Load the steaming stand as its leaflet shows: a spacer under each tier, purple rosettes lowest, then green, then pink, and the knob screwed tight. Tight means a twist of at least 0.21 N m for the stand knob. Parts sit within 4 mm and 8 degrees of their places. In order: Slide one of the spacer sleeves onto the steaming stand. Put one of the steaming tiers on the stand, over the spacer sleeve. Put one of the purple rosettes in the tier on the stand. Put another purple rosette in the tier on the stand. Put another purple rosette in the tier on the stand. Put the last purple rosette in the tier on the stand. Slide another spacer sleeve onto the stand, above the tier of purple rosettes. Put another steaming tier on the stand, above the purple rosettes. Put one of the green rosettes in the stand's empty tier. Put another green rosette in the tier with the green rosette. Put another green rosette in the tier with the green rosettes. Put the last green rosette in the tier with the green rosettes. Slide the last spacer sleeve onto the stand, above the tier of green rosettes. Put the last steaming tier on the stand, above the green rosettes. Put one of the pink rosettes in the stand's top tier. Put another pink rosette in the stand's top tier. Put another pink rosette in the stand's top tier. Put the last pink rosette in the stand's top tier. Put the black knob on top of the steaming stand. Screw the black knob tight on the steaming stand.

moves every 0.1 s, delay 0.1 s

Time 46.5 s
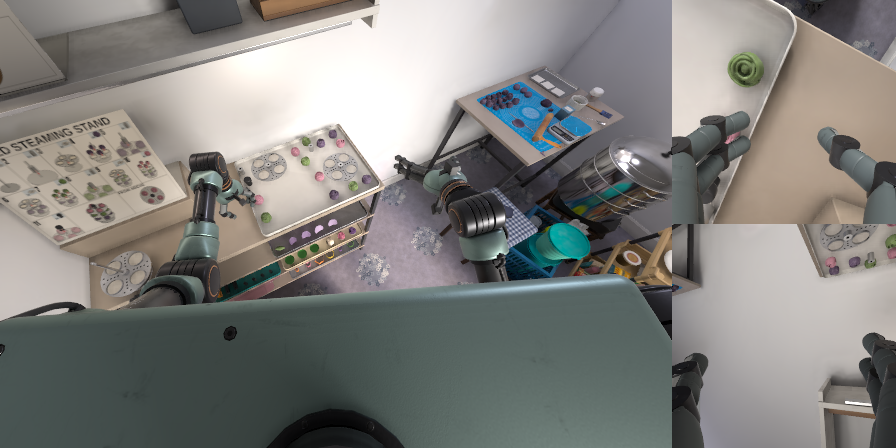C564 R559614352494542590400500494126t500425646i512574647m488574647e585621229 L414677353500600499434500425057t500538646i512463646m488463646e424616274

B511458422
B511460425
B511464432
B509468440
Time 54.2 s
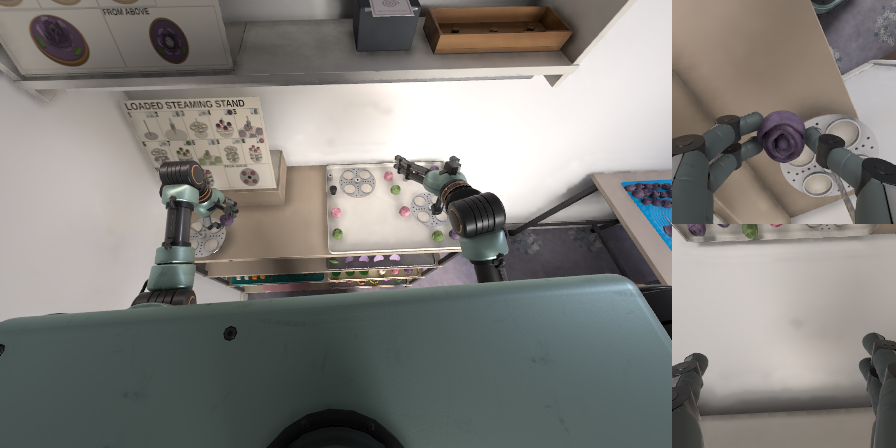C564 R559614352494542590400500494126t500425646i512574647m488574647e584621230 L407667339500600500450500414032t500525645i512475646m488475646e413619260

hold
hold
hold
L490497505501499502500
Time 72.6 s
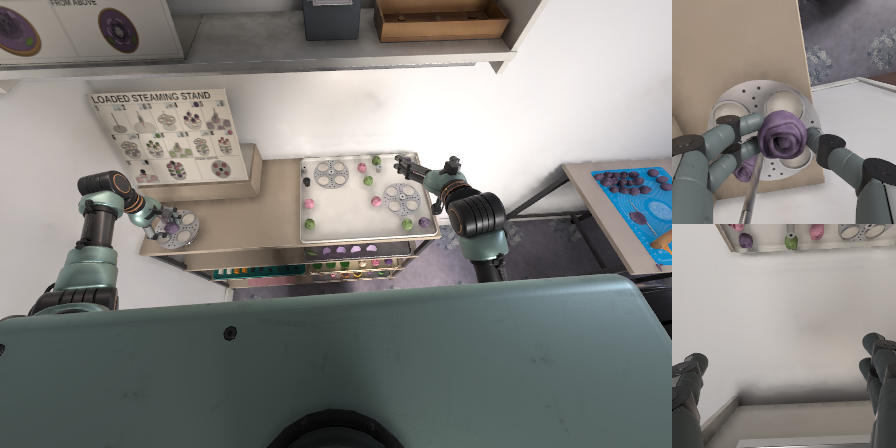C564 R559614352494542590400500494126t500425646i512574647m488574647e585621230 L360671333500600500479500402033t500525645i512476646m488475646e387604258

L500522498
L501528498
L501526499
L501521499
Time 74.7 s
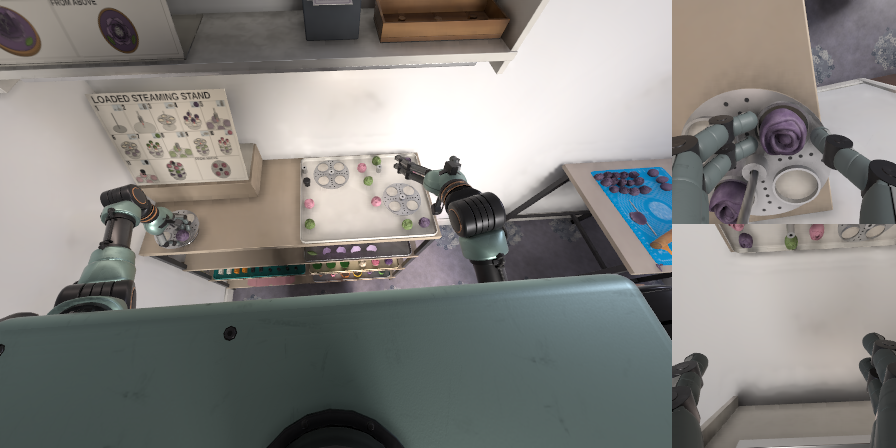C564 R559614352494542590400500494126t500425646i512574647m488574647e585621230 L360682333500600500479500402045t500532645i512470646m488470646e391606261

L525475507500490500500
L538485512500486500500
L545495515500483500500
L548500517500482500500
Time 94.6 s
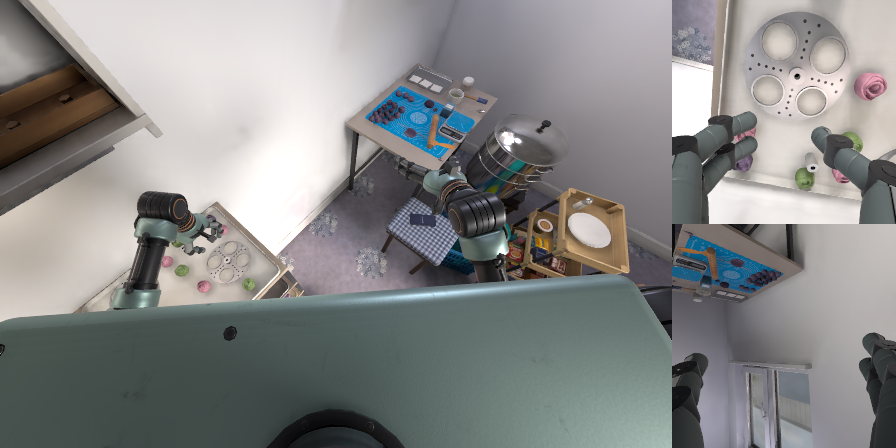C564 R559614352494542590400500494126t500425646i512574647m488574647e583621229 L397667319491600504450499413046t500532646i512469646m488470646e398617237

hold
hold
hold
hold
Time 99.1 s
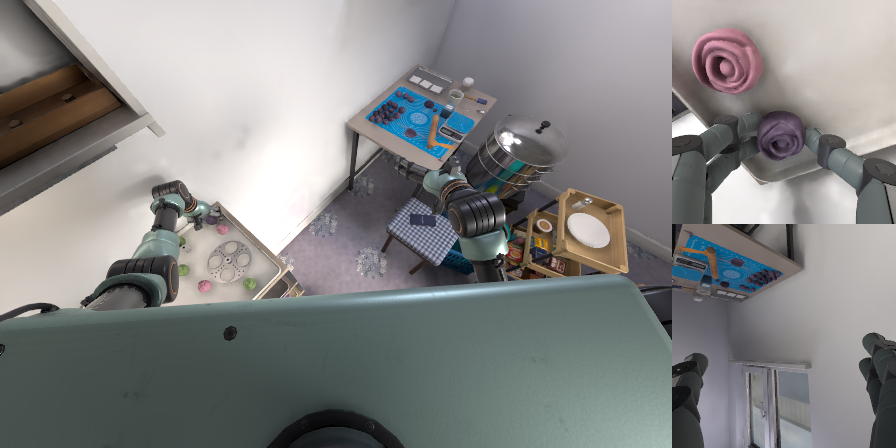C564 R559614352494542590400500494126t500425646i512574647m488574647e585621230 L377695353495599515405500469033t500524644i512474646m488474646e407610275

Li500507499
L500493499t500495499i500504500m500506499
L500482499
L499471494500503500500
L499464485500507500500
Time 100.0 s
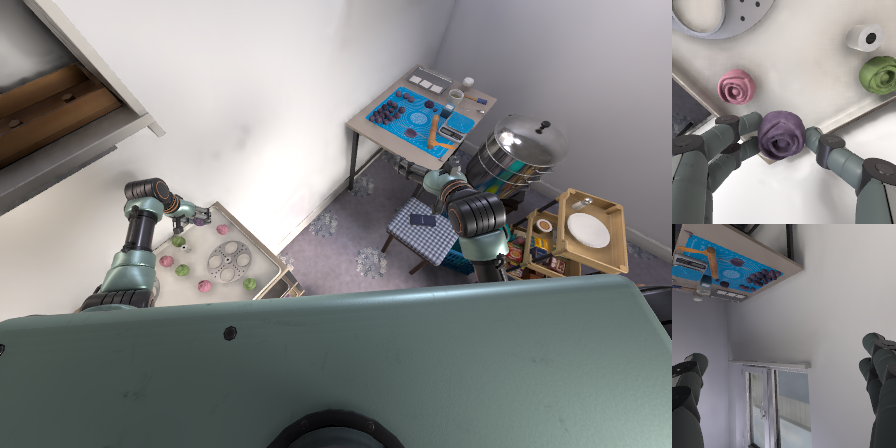C564 R559614352494542590400500494126t500425646i512574647m488574647e585621230 L376677340498599516400499490033t500525645i512475646m488475646e395612254

L498480461500518500500t500490497i500508498m500509498
L498480461499518500500
L498482466499517499500
L499485472500514499500
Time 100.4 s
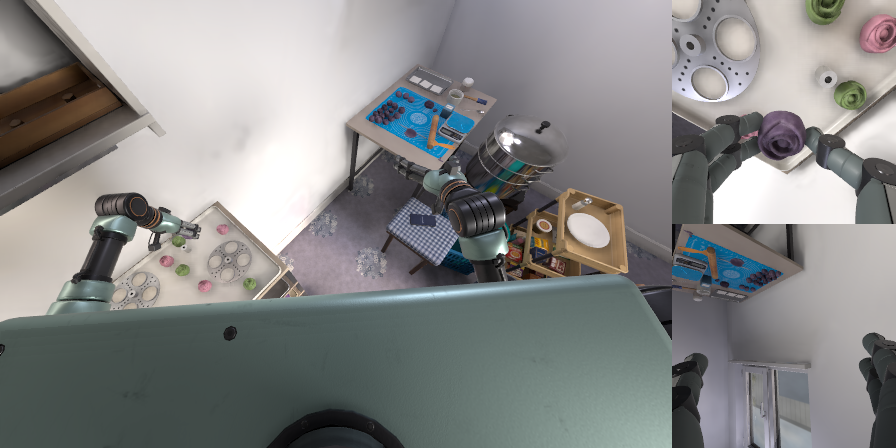C564 R559614352494542590400500494126t500425646i512574647m488574647e585621230 L375670326501599515401499512032t500525645i512475646m488475646e385606241

L500490482500508499500
Lt500493498i500505499m500506499
L500498498500501500500
hold
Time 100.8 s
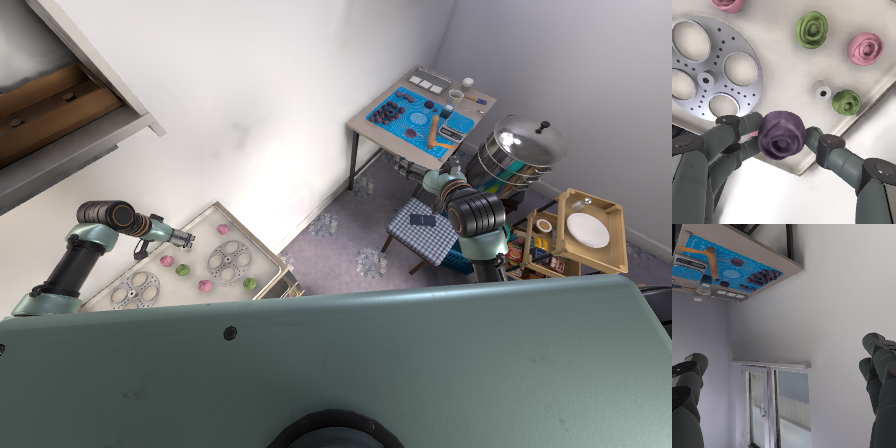C564 R559614353494542590400500494126t500425646i512574647m488574647e585621230 L374667321503599515403500523033t500525645i512475646m488475647e377597233

hold
B499502503
B496506510
B491513522
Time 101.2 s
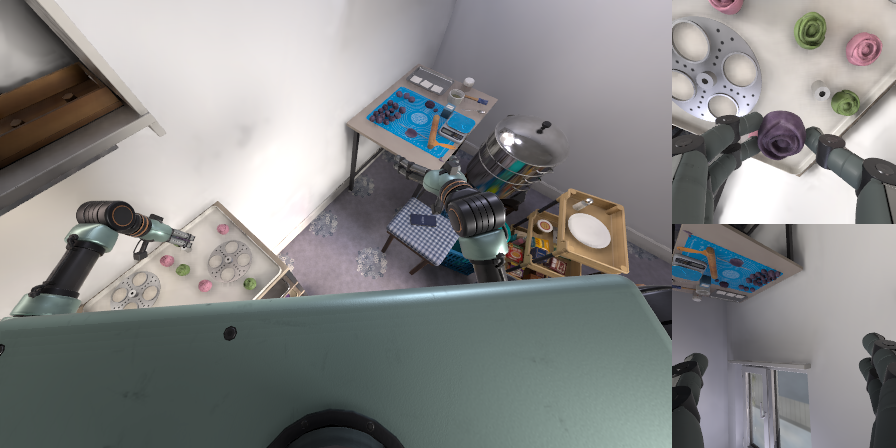C564 R559614352494542590400500494126t500425646i512574647m488574647e585621230 L374667320503599515403500523033t500525645i512475646m488474647e377597233

B486521534
B482527545
B478533555
B474537564
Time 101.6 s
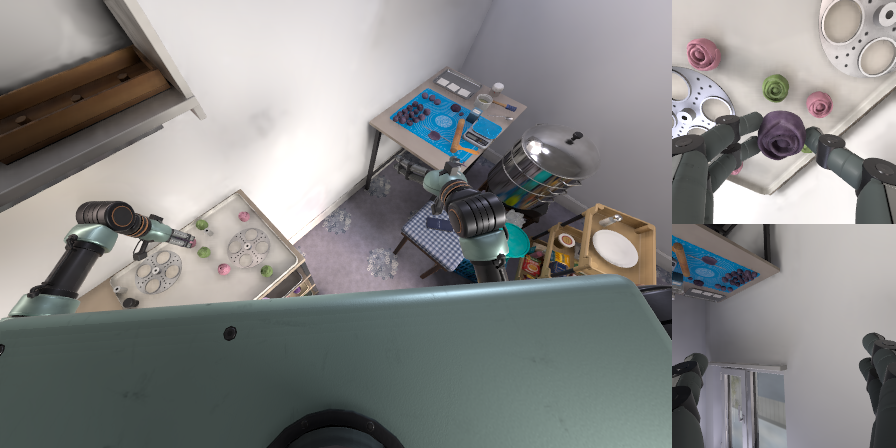C564 R559614352494542590400500494126t500425646i512574647m488574647e585621229 L374667320503599515403500523033t500525645i512475646m488474647e376597232

L500499499 B470542572
B468544577
B466546581
B465547584
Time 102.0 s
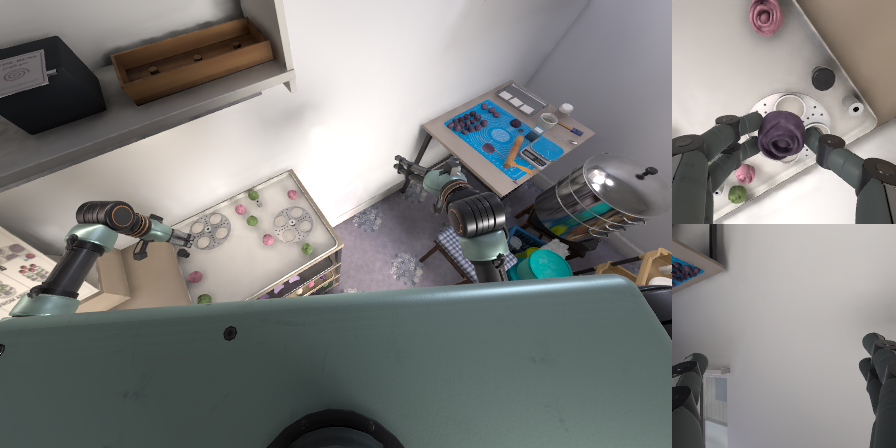C564 R559614352494542590400500494126t500425646i512574647m488574647e585621229 L374667320503599515403500523033t500525645i512475646m488474647e377597232

B465548583
B466546580
B468544577
B470541572
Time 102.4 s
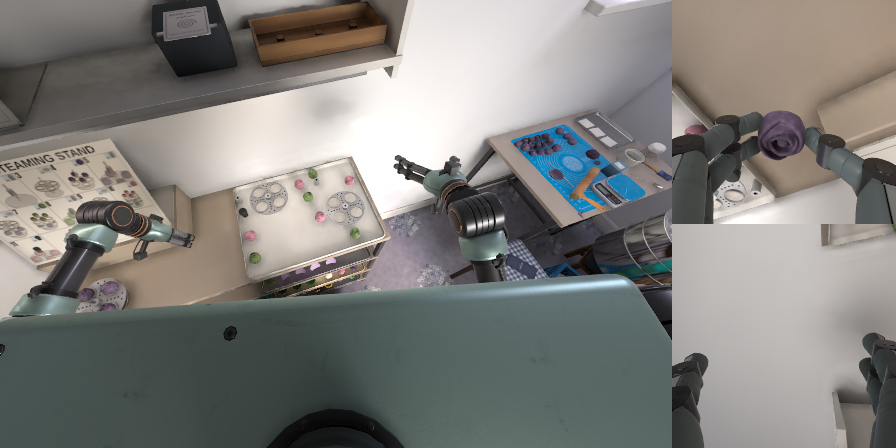C564 R560613352495542590400500494126t500425646i512574647m488574647e586621230 L375668320504599515403500523033t500525645i512475646m488474647e378597233

B474537564
B478532555
B483526545
B487519533
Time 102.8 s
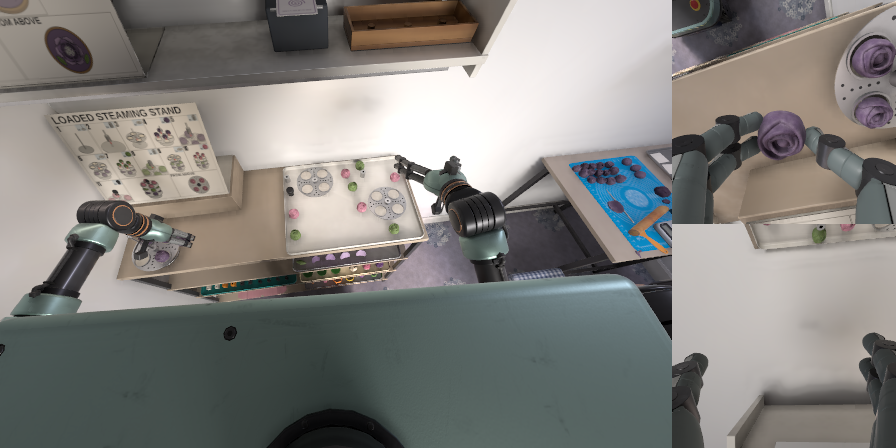C564 R560613353495542591400500494126t500425646i512574647m488574647e587621231 L375667321504599516403500523033t500525645i512475646m488474647e378597234

B491513523
hold
hold
hold
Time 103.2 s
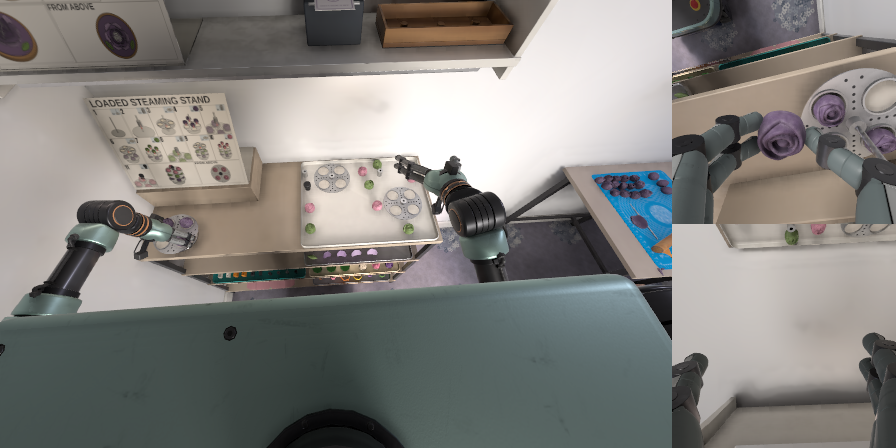C564 R560613353495542590400500494126t500425646i512574647m488574647e586621231 L375667321504599516403500523033t500525645i512475646m488474647e378597234

hold
hold
hold
hold
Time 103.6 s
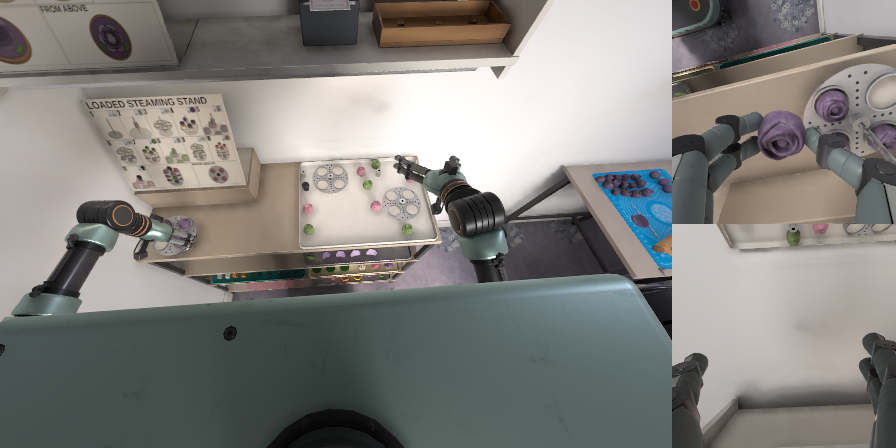C564 R559614352494542590400500494126t500425646i512574647m488574647e585621230 L374667320503599515403500523033t500525645i512475646m488474647e377597233

hold
hold
hold
hold
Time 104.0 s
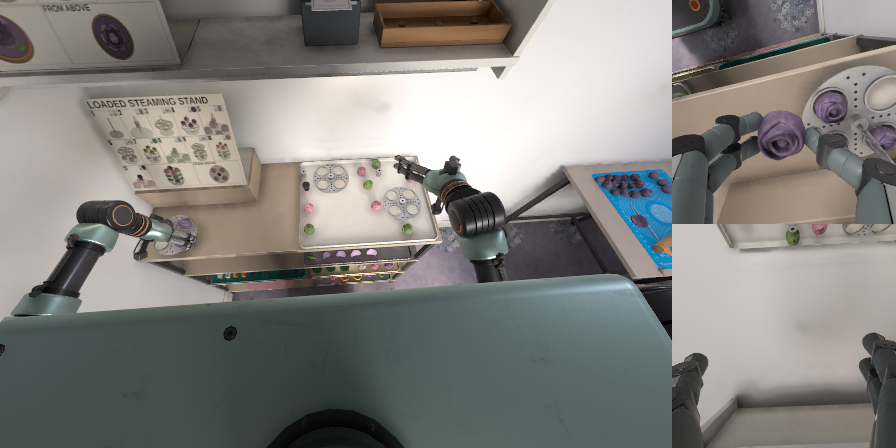C564 R559614352494542590400500494126t500425646i512574647m488574647e585621230 L374667321503599515403500523033t500525645i512475646m488474647e377597233

L488500501500504500500
L473500503500509500500
L457501506500513500500
L449502508500516500500
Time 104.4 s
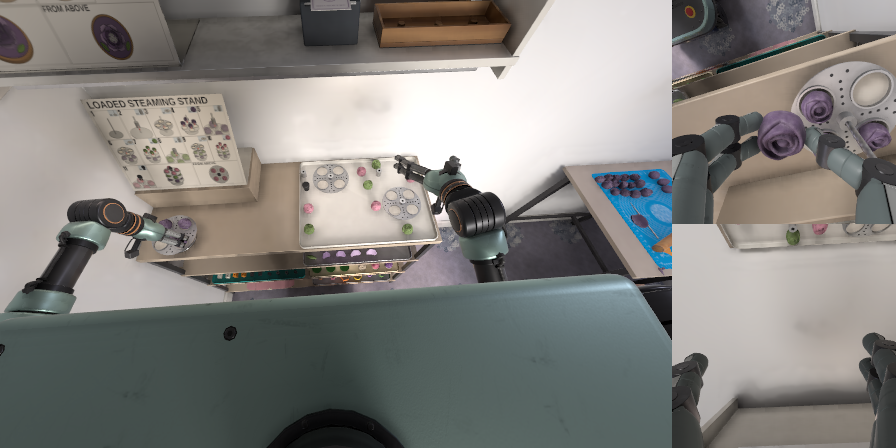C564 R559613352494542590400500494126t500425646i512574647m488574647e585621230 L364668322505599515406500533033t500525645i512475646m488474647e376596237

L445503509500517500500
L446504508501517501500t500492498m500508498
L460513505501513501500t500491498i500507499
L476523502500509501500t500490497i500508498m500509497
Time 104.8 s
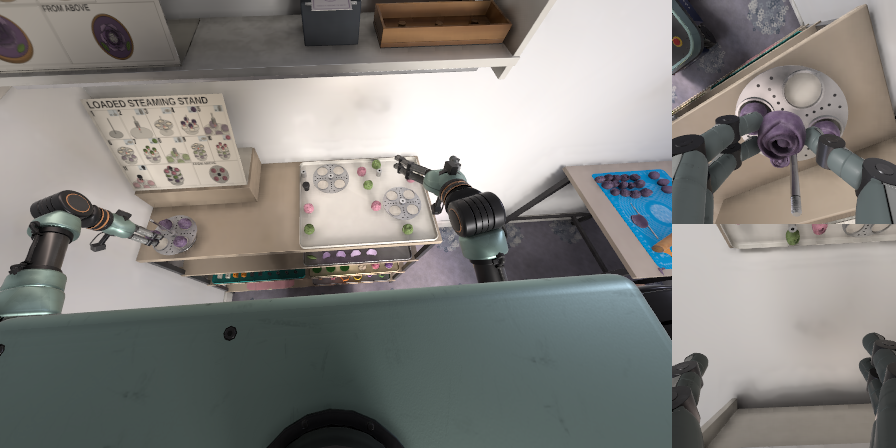C564 R559614352494542590400500494126t500425646i512574647m488574647e585621230 L345670326509599514415500552033t500525645i512475646m488475647e377596247

L491529500
L498527500
L501522499
L501515499
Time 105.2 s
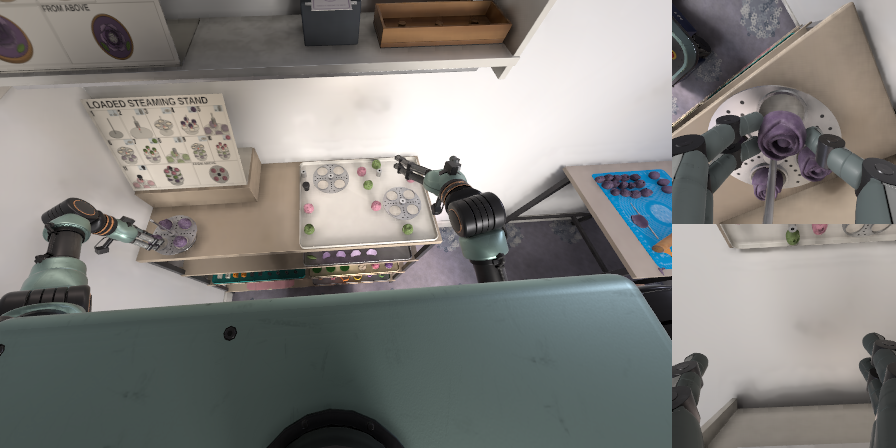C564 R559614352494542590400500494126t500425646i512574647m488574647e585621230 L341682326509599513418501557032t500525645i512475646m488475646e382599259

L501506499t500492498i500506499m500507499
Lt500493498i500505499m500506499
hold
hold
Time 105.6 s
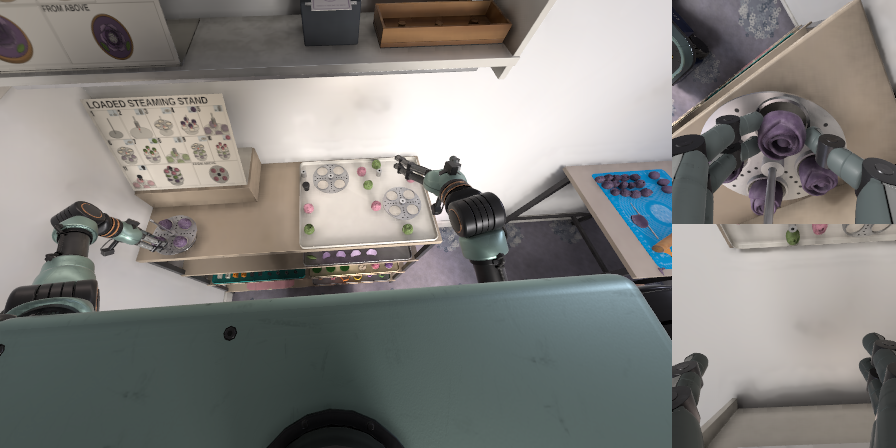C564 R559614352494542590400500494126t500425646i512574647m488574647e585621230 L341684326509599513417500556033t500525645i512475647m488475647e383599260

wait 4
Lt500497499i500503499m500503499
Lt500499500i500501500m500501500
Lt500501500i500498500m500498500
Lt500502500i500497500m500497500
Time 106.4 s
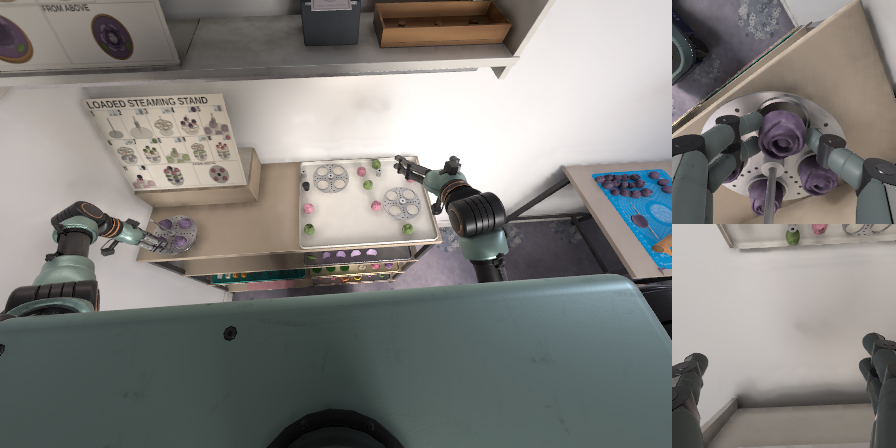C564 R559614352494542590400500494126t500425646i512574647m488574647e585621230 L341684326509599513417500556035t500526645i512474647m488474647e383599260

Lt500504500i500496500m500496500
Lt500505500i500496500m500496500
hold
hold
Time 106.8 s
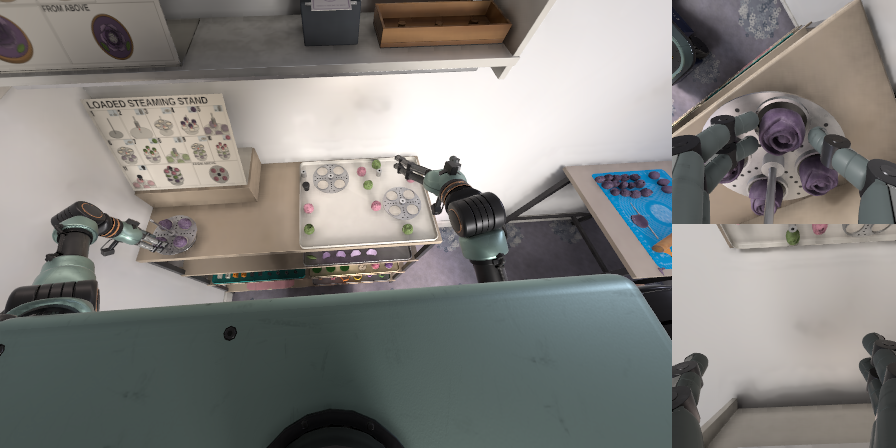C564 R559614352494542590400500494126t500425646i512574647m488574647e585621230 L341684326509599513417500556045t500531645i512469647m488469647e383599260

hold
Lt500501500
L501492499
L502481499
L508472499500497500500
L518469497500492500500
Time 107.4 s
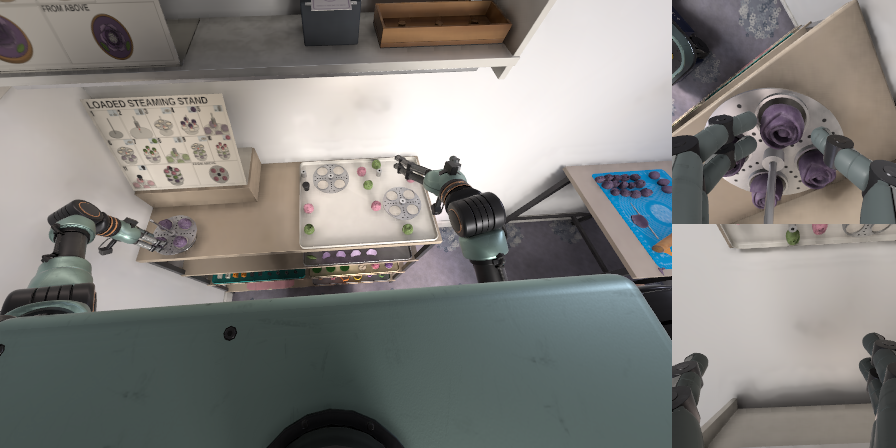C564 R559614352494542590400500494126t500425646i512574647m488574647e585621230 L341681326509599513417500556046t500532645i512469647m488469647e382599258

L531474495500488500500
L542482494500485500500
L546489495500482500500
L546492496499481500500
